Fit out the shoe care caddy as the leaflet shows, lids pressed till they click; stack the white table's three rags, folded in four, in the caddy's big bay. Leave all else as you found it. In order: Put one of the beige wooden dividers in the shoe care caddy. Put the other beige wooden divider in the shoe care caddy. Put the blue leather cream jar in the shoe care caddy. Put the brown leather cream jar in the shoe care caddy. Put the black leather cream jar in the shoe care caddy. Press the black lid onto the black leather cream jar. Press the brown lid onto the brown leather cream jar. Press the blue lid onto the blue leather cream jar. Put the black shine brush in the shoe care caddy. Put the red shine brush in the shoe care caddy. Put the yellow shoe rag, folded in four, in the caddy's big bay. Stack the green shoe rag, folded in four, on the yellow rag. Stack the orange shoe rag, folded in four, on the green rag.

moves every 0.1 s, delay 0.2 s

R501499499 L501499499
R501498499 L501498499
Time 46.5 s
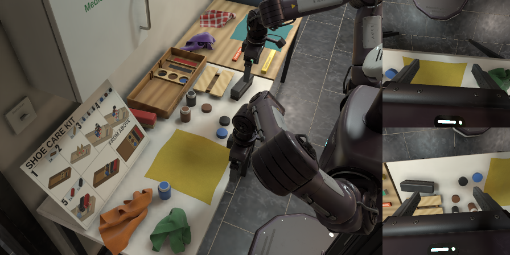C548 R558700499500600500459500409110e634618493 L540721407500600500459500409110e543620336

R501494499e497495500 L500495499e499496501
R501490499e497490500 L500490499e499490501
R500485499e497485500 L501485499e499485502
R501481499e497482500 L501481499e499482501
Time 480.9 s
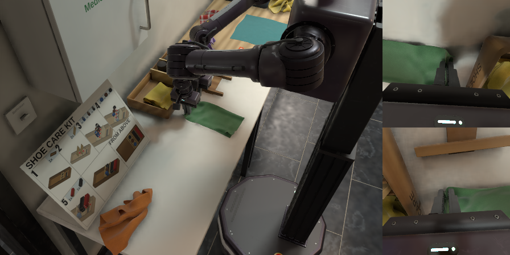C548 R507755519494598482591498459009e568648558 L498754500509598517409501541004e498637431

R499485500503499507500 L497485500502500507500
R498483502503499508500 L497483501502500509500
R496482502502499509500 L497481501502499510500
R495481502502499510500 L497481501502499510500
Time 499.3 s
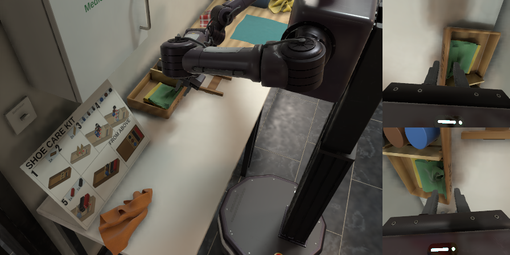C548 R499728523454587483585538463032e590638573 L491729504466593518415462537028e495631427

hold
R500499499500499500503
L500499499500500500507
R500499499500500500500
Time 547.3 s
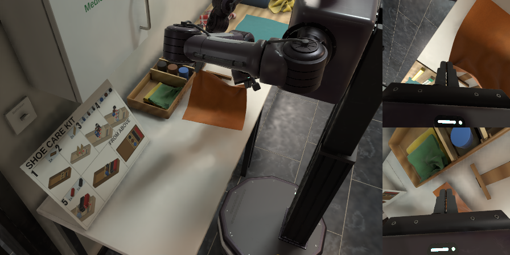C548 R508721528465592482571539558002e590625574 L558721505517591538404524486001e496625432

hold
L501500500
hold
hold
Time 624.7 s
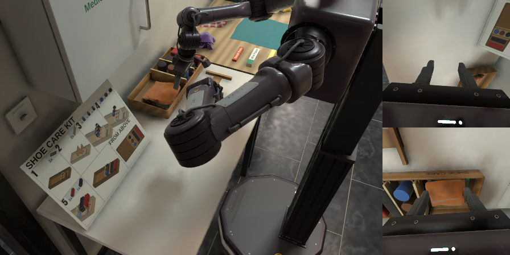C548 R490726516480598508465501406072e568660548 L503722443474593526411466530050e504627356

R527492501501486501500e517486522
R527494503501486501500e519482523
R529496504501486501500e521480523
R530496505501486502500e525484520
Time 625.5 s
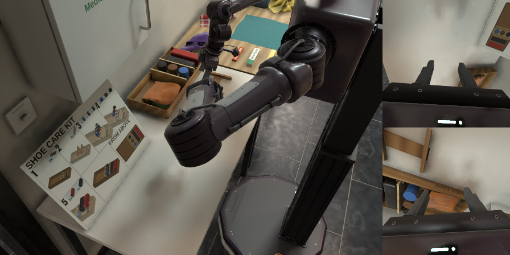C548 R514722519472596502508504400072e588648568 L503722443474593526411466530050e504627356

R529497505500487502500
R525498504501488502500
R520498504501491501500
R513498502500495500500
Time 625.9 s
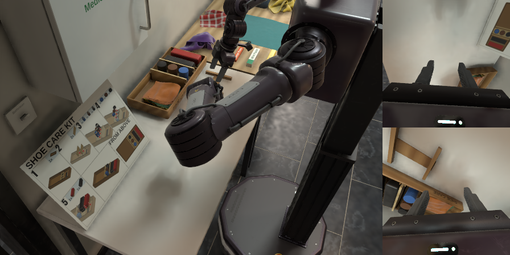C548 R528720521470595497528505404072e603643573 L503722443474593526411466530050e504627356

R506499501500498500500
R502500500
hold
hold
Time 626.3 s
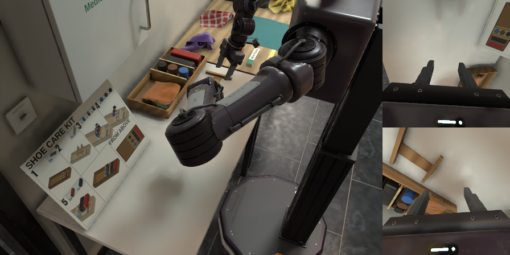C548 R533720523470595495537506407072e610640574 L503722443474593526411466530050e504627356

hold
hold
hold
hold
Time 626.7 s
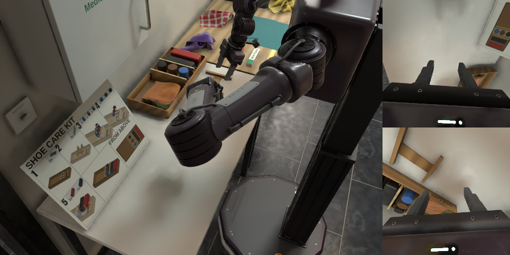C548 R533720522470595495537506407072e610640574 L503722443474593526411466530050e504627356

hold
hold
hold
hold
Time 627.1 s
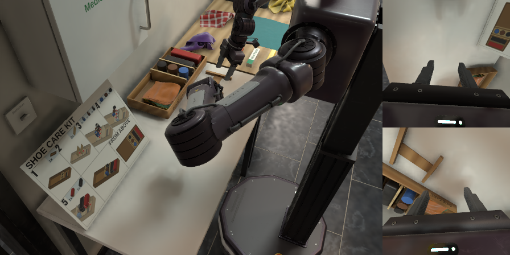C548 R533720522470595495537506407072e610640574 L503722443474593526411466530050e504627356

done
